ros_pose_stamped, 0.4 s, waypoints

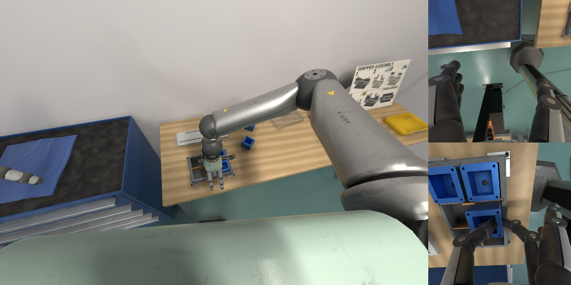R 399 -15 79, 0 0 -100, -98 -18 0, 3, tips 0 -12 144, 23 86 142, 0 9 146, -23 78 145. L 266 474 406, 0 0 -100, 0 -100 0, 126, tips 0 76 145, 23 -74 147, 0 -74 147, -23 -74 147. Base. Camera 125 -2 722, 56 -4 -83, -7 -100 0
right_pose: {position: {x: 0.3988, y: -0.0150, z: 0.0793}, orientation: {x: -0.767, y: 0.642, z: -0.001, w: 0.001}}
right_gripper: {position: 0.0028}
right_thumb: {thumb_x: 0.0000, thumb_y: -0.0117, thumb_z: 0.1438}
right_index: {index_x: 0.0230, index_y: 0.0858, index_z: 0.1421}
right_middle: {middle_x: 0.0000, middle_y: 0.0088, middle_z: 0.1458}
right_ring: {ring_x: -0.0230, ring_y: 0.0780, ring_z: 0.1449}
left_pose: {position: {x: 0.2663, y: 0.4742, z: 0.4063}, orientation: {x: 1.000, y: 0.000, z: -0.001, w: 0.001}}
left_gripper: {position: 0.1261}
left_thumb: {thumb_x: 0.0000, thumb_y: 0.0757, thumb_z: 0.1449}
left_index: {index_x: 0.0230, index_y: -0.0741, index_z: 0.1465}
left_middle: {middle_x: 0.0000, middle_y: -0.0741, middle_z: 0.1465}
left_ring: {ring_x: -0.0230, ring_y: -0.0741, ring_z: 0.1465}
base: {forward: 0.0000, left: 0.0000, turn_left: 0.000}

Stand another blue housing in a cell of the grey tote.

right_pose: {position: {x: 0.3985, y: -0.0148, z: 0.0780}, orientation: {x: -0.767, y: 0.642, z: -0.002, w: 0.003}}
right_gripper: {position: 0.0000}
right_thumb: {thumb_x: 0.0000, thumb_y: 0.0166, thumb_z: 0.1253}
right_index: {index_x: 0.0230, index_y: 0.0894, index_z: 0.1394}
right_middle: {middle_x: 0.0000, middle_y: -0.0353, middle_z: 0.1118}
right_ring: {ring_x: -0.0230, ring_y: 0.0781, ring_z: 0.1449}
left_pose: {position: {x: 0.2660, y: 0.4741, z: 0.4064}, orientation: {x: 1.000, y: 0.000, z: -0.001, w: 0.001}}
base: {forward: 0.0000, left: 0.0001, turn_left: 0.000}
